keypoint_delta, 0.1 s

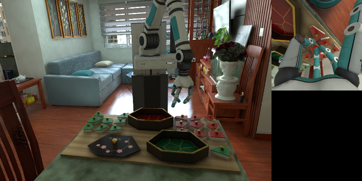R 247 381 949, 0 100 0, 94 0 -35, 16, tips 0 -20 144, 111 -37 130, 8 11 144, -8 11 144, -112 -37 130. Base. Camera 514, -1 31 95, 100 5 0

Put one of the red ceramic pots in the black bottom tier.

R500500500494500502506500498t500499503i502500499m502504502r497505502l498500499 B500500500
